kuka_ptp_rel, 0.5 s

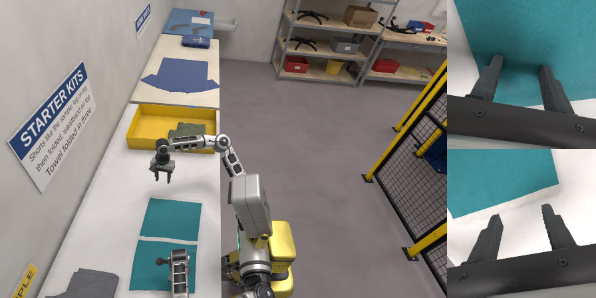R joints -37 135 40 78 133 -87 -63, 479 -323 992, 3 15 -99, 98 -18 0, 50. L joints 114 31 -112 119 103 -72 60, 354 87 818, 0 0 -100, -38 -93 0, 47. Torso joints 258. Base. Camera 295 496 2010, -9 -72 -68, -99 3 11

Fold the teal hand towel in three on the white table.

L: PTP_REL {A1 0.04, A2 0.06, A3 0.06, A4 -0.02, A5 0.12, A6 -0.08, A7 -0.05}
L: GRIP(49.7)
